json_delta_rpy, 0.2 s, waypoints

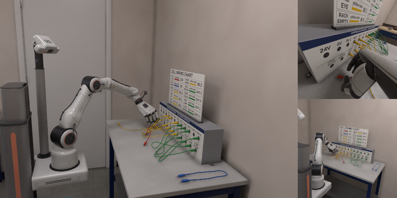R 734 231 49, 38 13 -91, 31 -95 0, 9, tips 24 45 154, 25 89 157, 8 62 105, -14 57 94, -30 56 85. Base. Camera 66 -1282 573, 37 91 -20, 93 -37 4

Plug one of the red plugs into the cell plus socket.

{"arm": {"position": {"x": -7.4, "y": -7.8, "z": -4.0}, "rotation": {"roll": 0.2, "pitch": -0.7, "yaw": 6.7}, "thumb": {"thumb_x": 0.0, "thumb_y": -0.2, "thumb_z": 0.0}, "index": {"index_x": -0.2, "index_y": -0.3, "index_z": -0.7}, "middle": {"middle_x": -0.1, "middle_y": 0.0, "middle_z": 0.1}, "ring": {"ring_x": -0.1, "ring_y": 0.6, "ring_z": -0.4}, "little": {"little_x": 0.1, "little_y": 0.1, "little_z": -0.8}}, "base": {"forward": 0.1, "left": -0.5, "turn_left": 0.0}}
